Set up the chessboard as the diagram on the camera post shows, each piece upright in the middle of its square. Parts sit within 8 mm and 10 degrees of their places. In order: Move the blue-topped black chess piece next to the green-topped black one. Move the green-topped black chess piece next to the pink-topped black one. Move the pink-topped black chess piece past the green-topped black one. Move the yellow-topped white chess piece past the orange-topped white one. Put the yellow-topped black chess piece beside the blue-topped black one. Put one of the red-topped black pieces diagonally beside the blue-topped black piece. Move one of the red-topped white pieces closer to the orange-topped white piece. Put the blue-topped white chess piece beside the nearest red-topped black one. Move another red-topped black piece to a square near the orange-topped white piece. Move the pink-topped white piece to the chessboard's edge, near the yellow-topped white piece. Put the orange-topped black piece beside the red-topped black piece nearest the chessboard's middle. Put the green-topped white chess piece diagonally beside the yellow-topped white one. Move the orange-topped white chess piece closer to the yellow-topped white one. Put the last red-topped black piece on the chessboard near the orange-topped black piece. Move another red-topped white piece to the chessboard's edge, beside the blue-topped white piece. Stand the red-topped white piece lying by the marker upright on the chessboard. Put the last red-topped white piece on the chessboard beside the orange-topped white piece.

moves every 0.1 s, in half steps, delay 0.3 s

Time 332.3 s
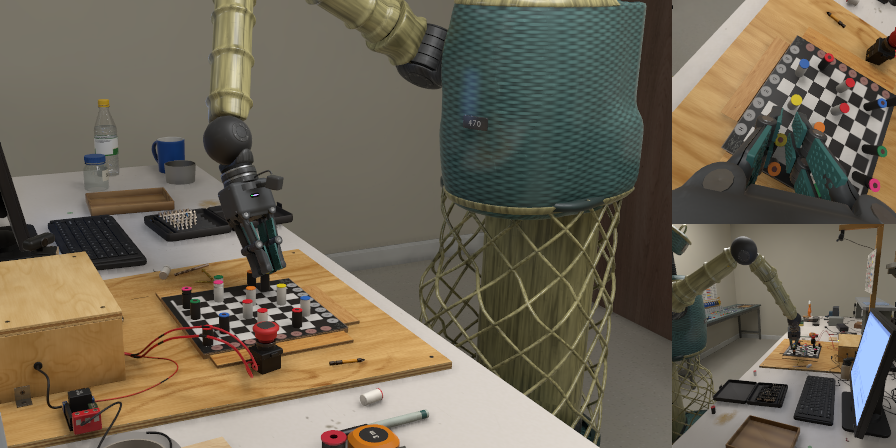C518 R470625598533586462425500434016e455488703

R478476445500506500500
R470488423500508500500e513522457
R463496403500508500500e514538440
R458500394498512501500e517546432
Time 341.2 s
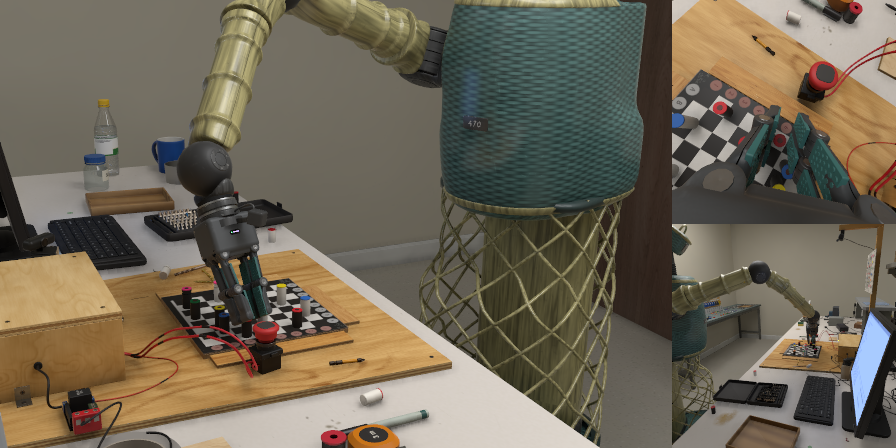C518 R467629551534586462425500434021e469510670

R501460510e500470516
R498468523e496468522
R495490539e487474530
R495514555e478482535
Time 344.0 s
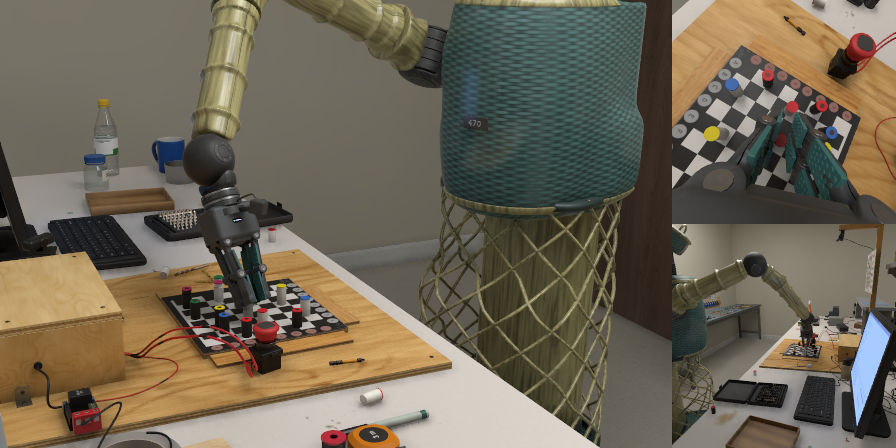C518 R466630570533587463425500434016e461503682

R509454508
R516470515
R519488518
R517502517
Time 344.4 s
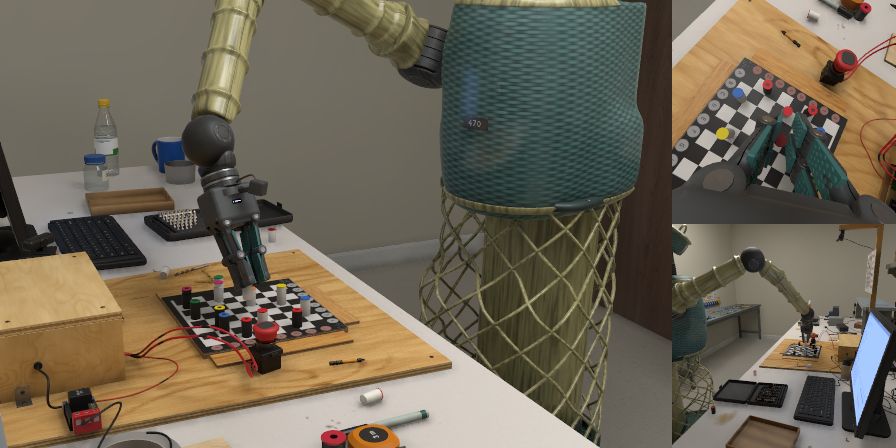C518 R466621571533587463425500434016e463496685

R511504509
hold
hold
hold
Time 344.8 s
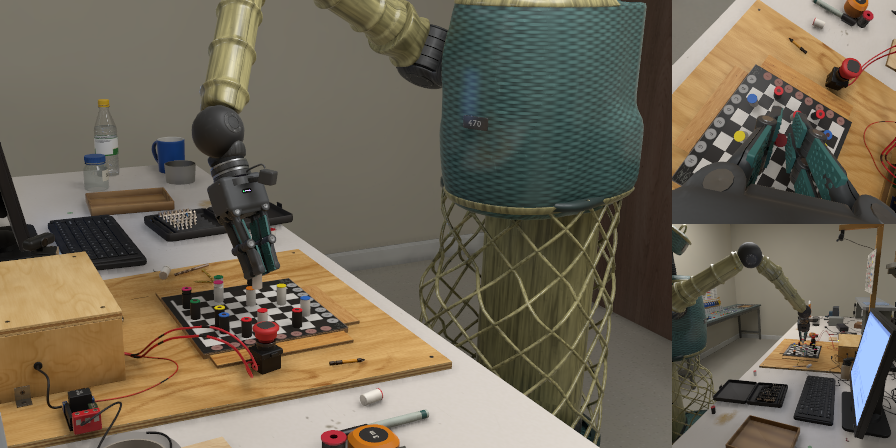C518 R470620574533587463425500434016e463493687

R502514499
R503530500
R503540500
R500540500
R500532500
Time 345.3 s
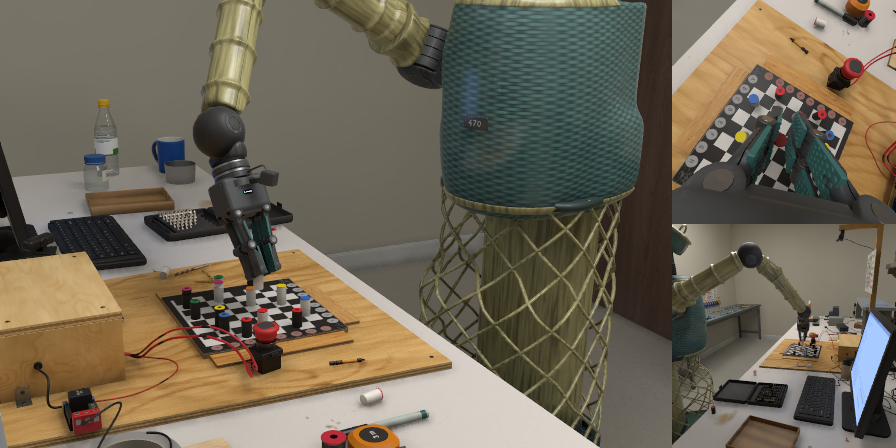C518 R470622574533587463425500434016e463495686

R500522500
R501512502
R501506502499500498510
R502502499499500498506
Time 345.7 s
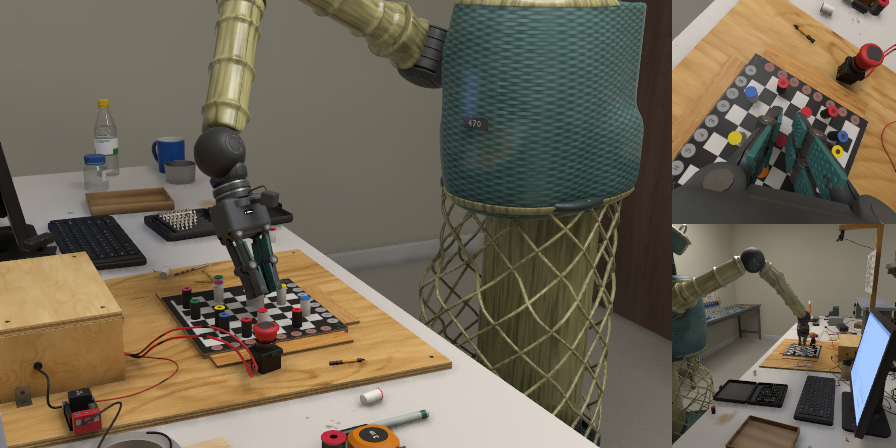C518 R470630574533587463425500434016e462500684

hold
hold
R500498500
R500492500
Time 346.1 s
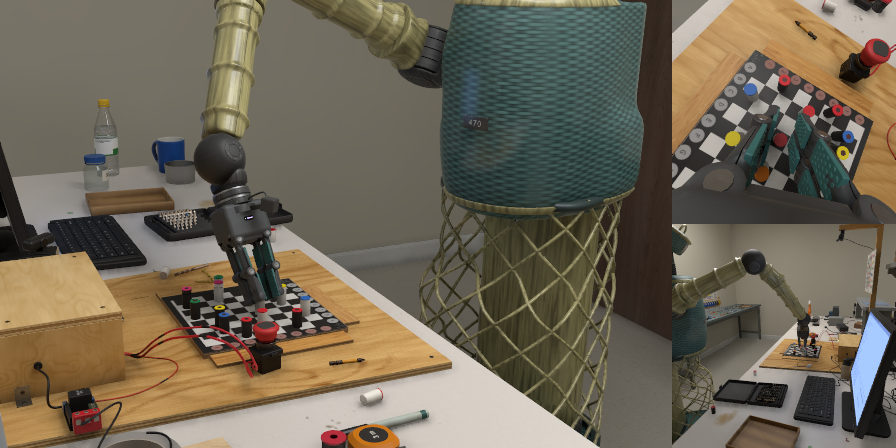C518 R470632574534586462425500434022e461501684

R500486500
R500478500
R503472500501500502503
R511468501e508478509
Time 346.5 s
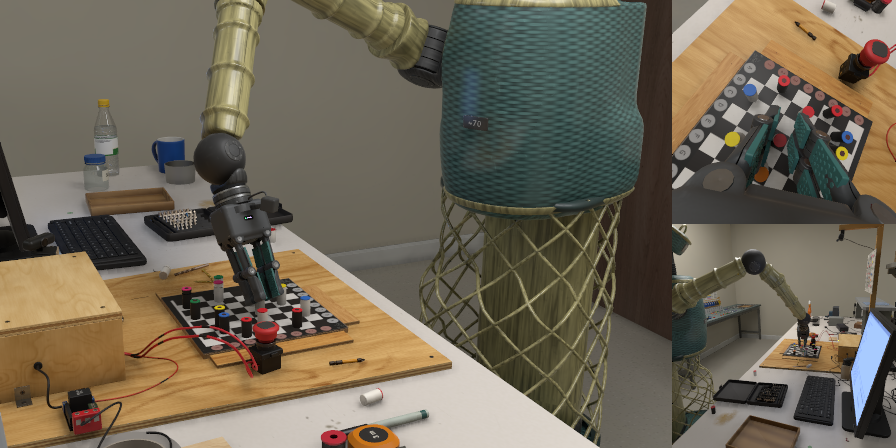C518 R470630574534586462425500434022e461500684

R524468500500500500500e508476509
R540480500
R556494497
R564504497
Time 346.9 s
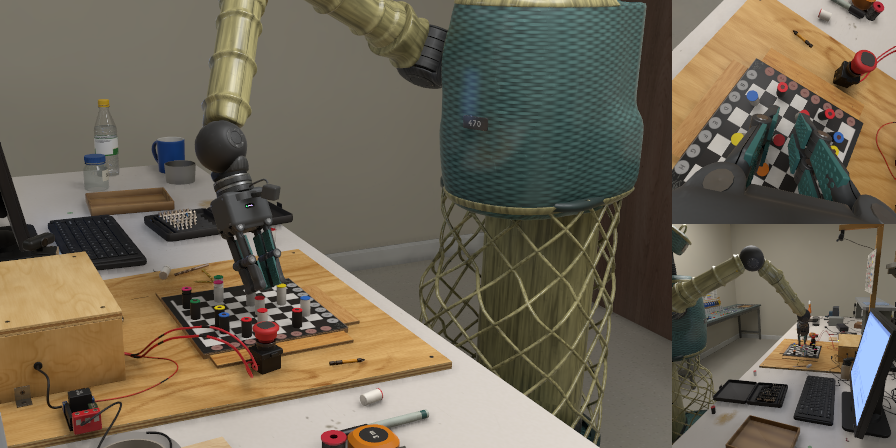C518 R472624574533587463425500434025e463495686

R560506498
R545510500
R531510499
R516506500
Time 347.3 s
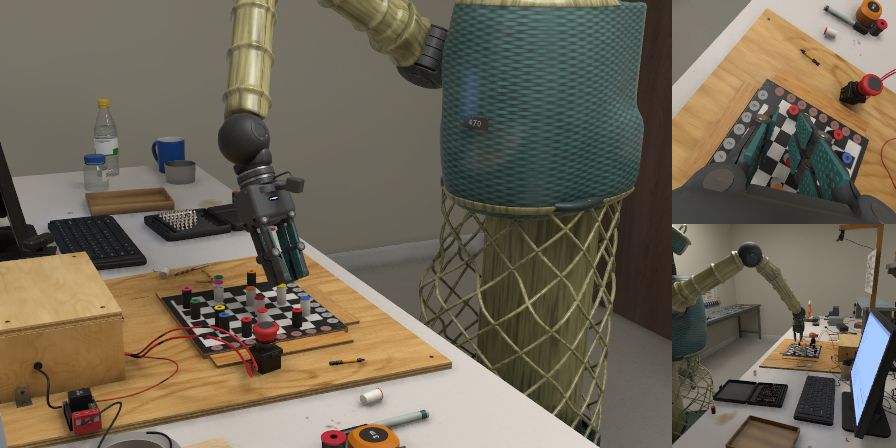C518 R484623574533587463425500434025e468491683

R504502499
hold
hold
R500514500
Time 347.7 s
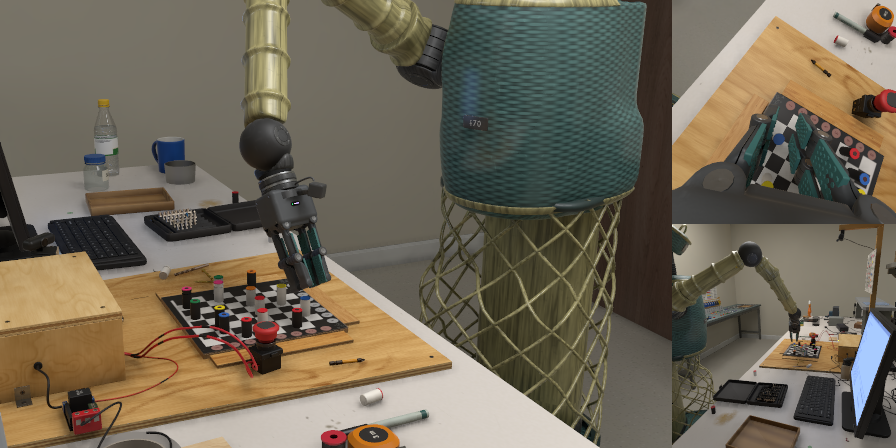C518 R489625574533587463425500434025e470491681

R501526502
R500528500
R500520500
R500510500
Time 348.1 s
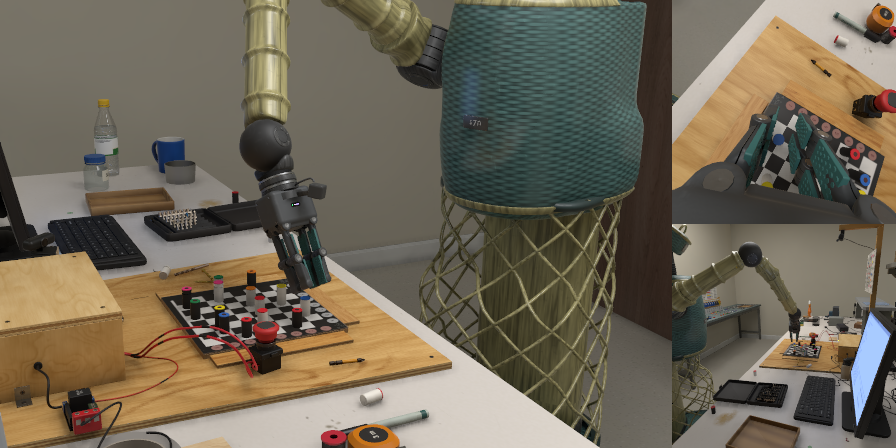C518 R489628574533587463425500434025e469493680

hold
hold
R501500502500500500487
hold
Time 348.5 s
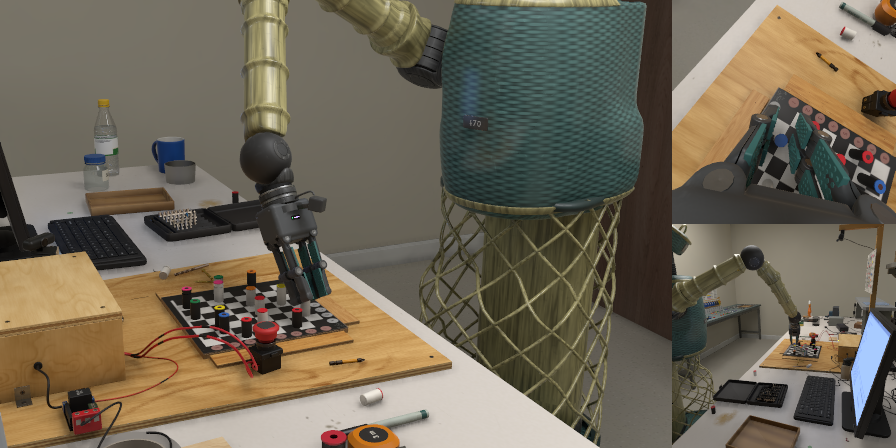C518 R489631574533587463425500434025e469495679

hold
hold
R500498500
R500488500500500500495
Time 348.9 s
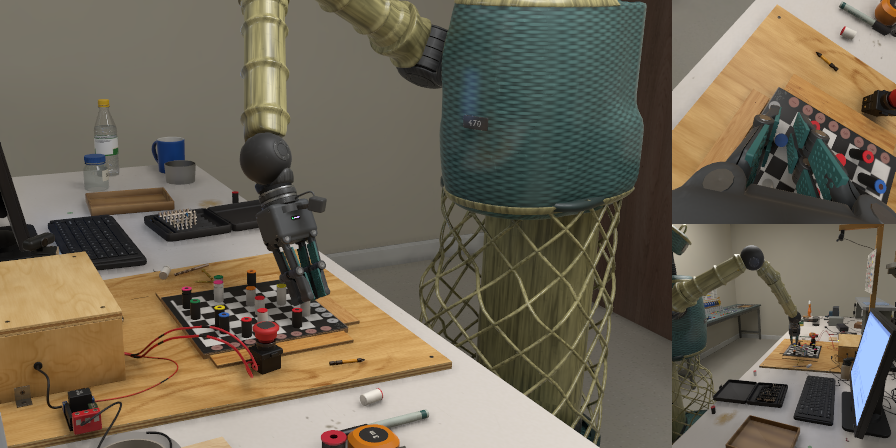C518 R489631574533587463425500434016e468495680

R500476500
R500460500
R499448498
R493452492
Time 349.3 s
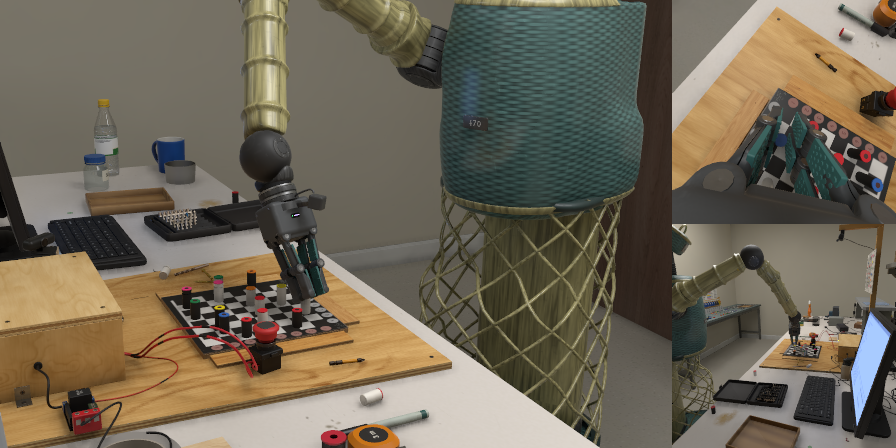C518 R489627574533587463425500434016e469493680

R487468485
R473486473e495512497
R467500465
R469508471
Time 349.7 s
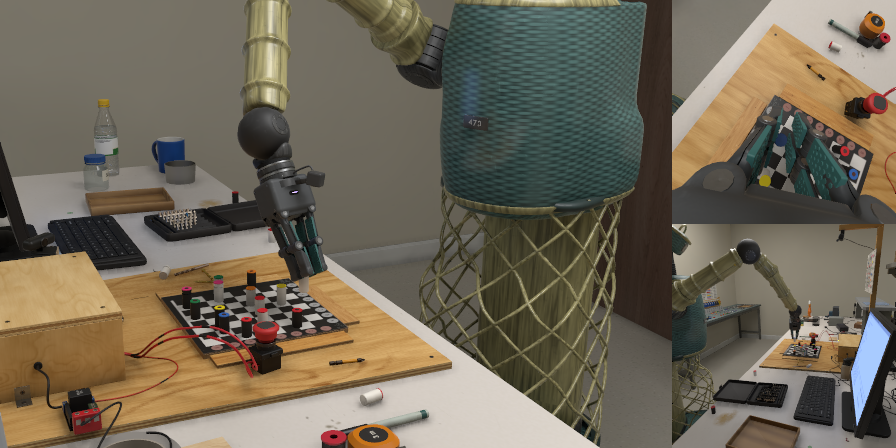C518 R488619572533587463425500434016e471488682

R481508482
R492506491
hold
hold
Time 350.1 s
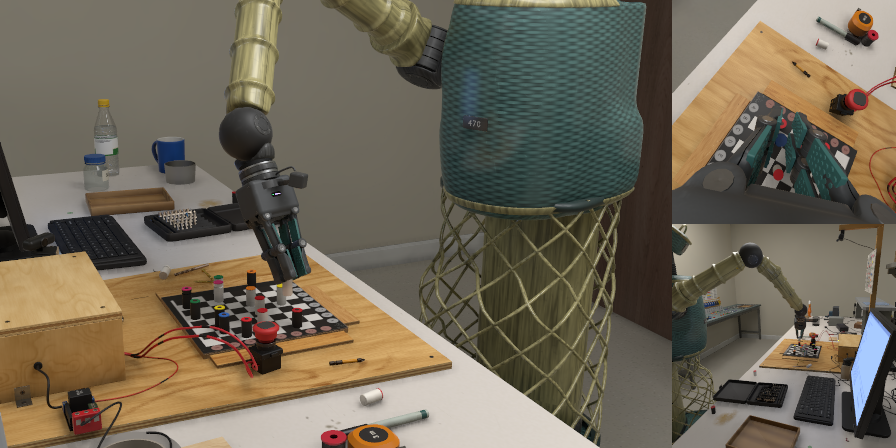C518 R481620566534587463425501433016e470493680

hold
R502512499
R503526497
R503536497
R502538499
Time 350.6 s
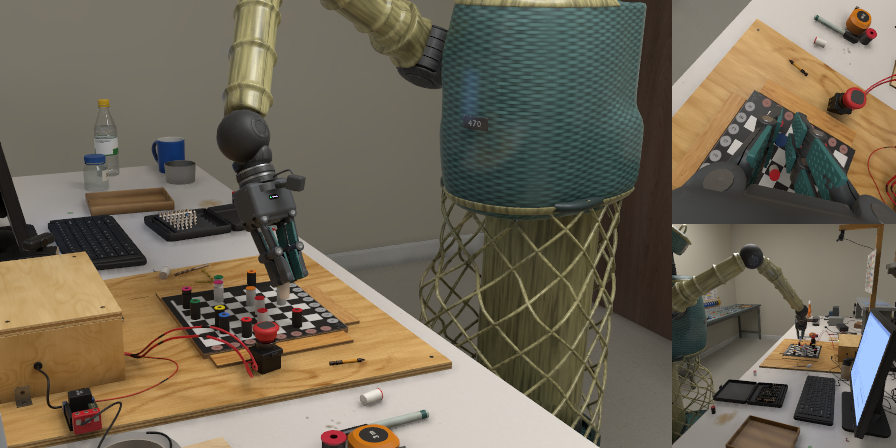C518 R481621566533587463425500434016e470494679

R501530502
R501520502
R501512502
R500506500500500500510
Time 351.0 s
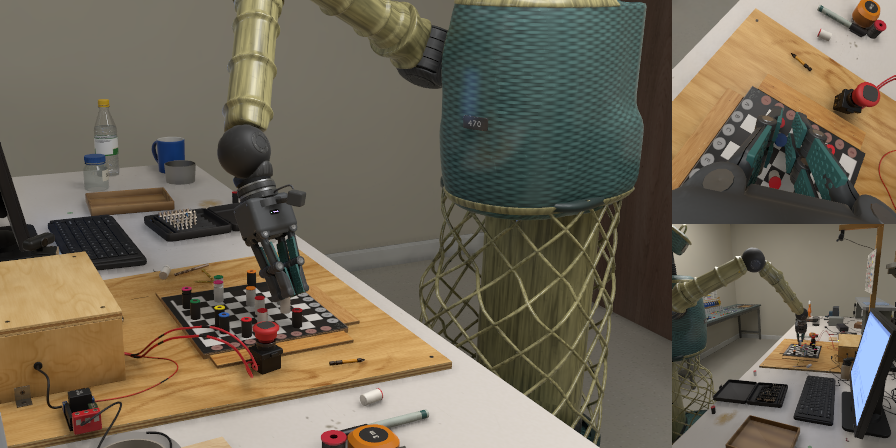C518 R481628565533587463425500434016e469499677

R500502500500500500506
hold
hold
hold
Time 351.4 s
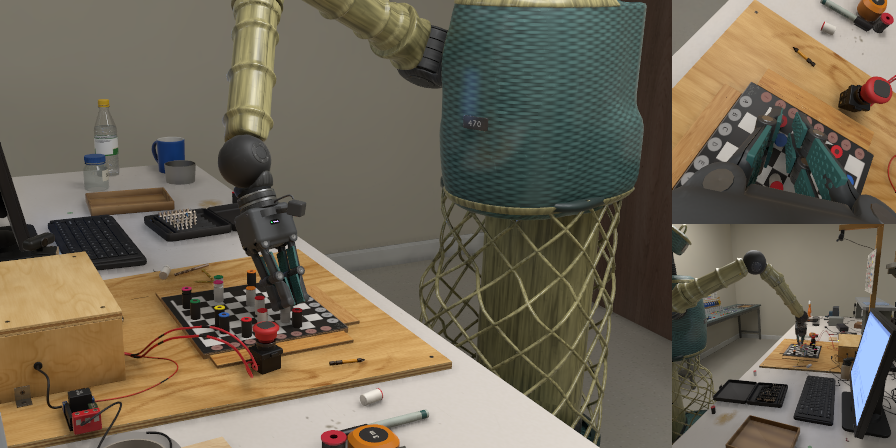C518 R481631565533586463425500434025e468500676

R500496500
R500490500
R500482500
R504478499500500500503
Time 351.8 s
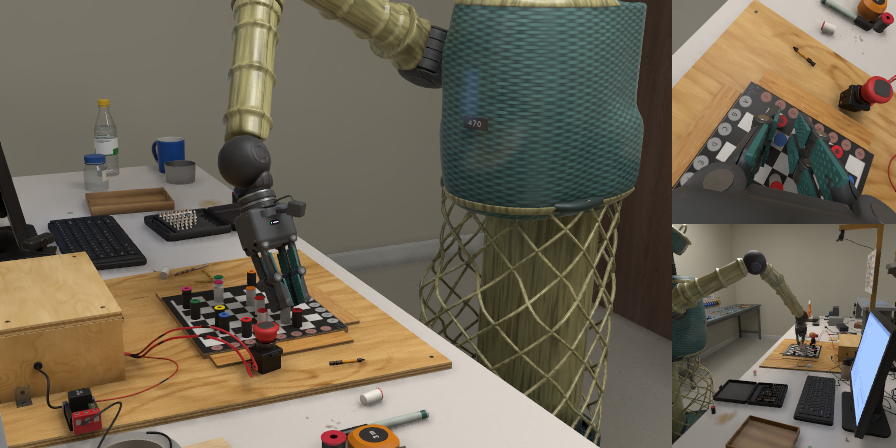C518 R481630565533586463425500434022e468500676

R510478494
R518480487
R522492483
R524504485
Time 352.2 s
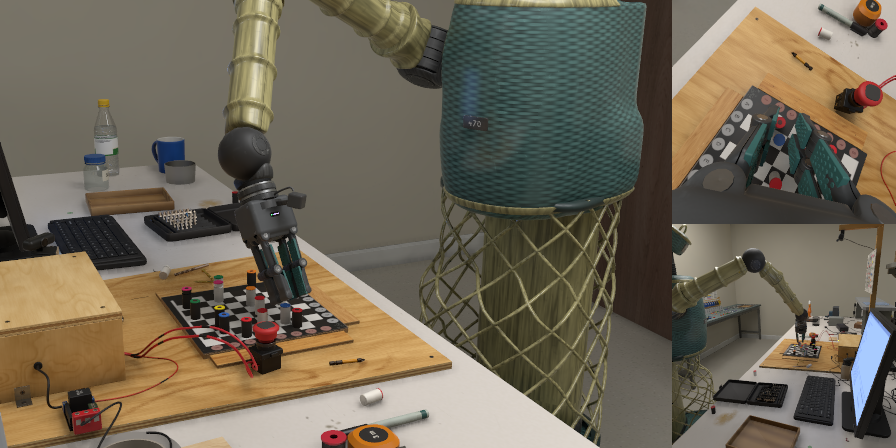C518 R482626565533586462425500434025e470497677

R513506491
hold
hold
hold
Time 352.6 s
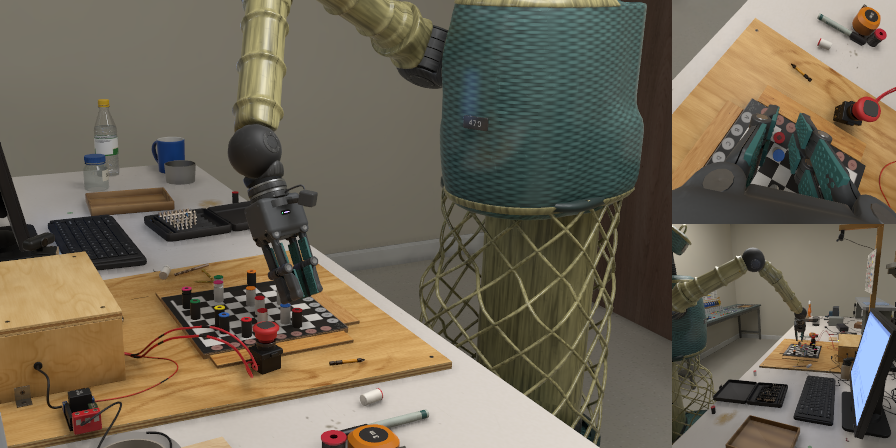C518 R486626562533587463425500434025e473497674

R503514500
R503528500
R503528500
R500520500
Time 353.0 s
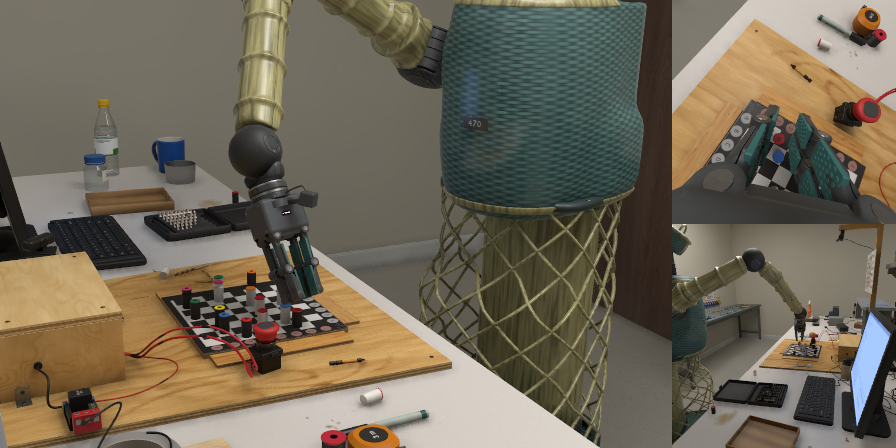C518 R487628562533587463425500434025e473498674

Re493510501
hold
R500500500
R500500500500500500487
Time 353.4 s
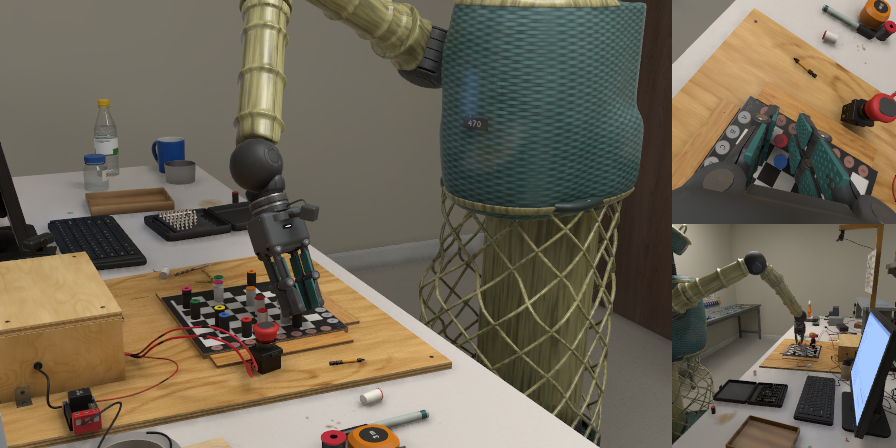C518 R487631562534586463425500434025e471501673

hold
hold
R501500502
R501498502
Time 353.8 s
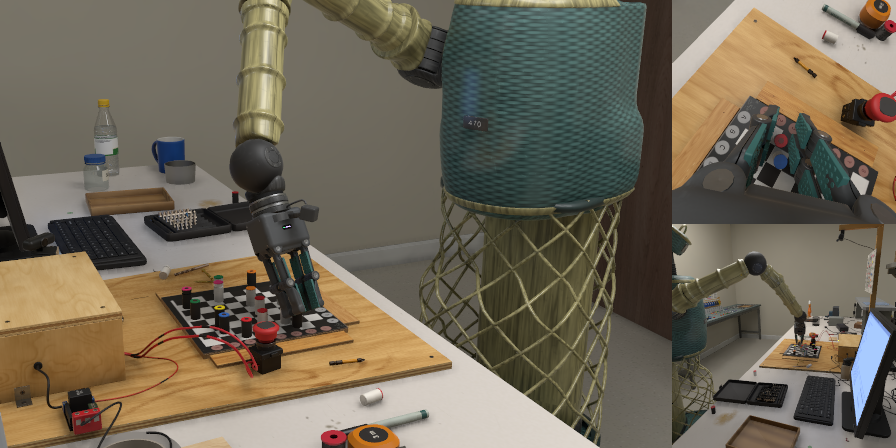C518 R487631562534586463425500434016e471501673

R500490500500500500495
R500478500
R502464499
R500452500
R491454505
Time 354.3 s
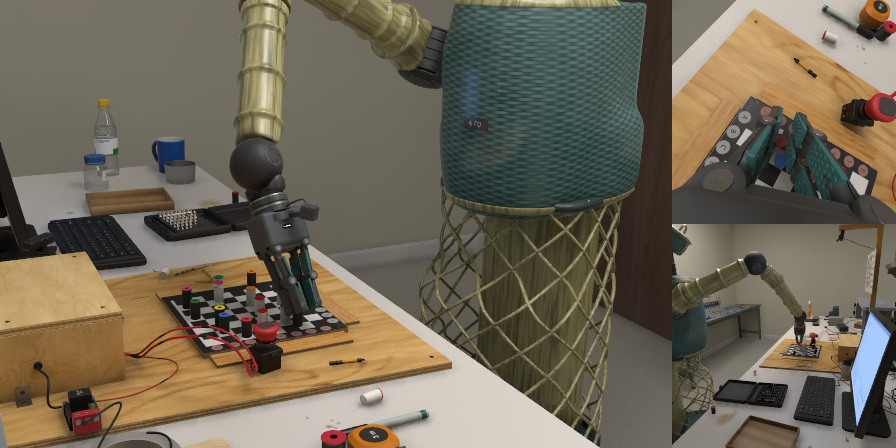C518 R487629562534586462425500434016e472499674

R477462510
R456474517
R437484526
R423492533e459506538
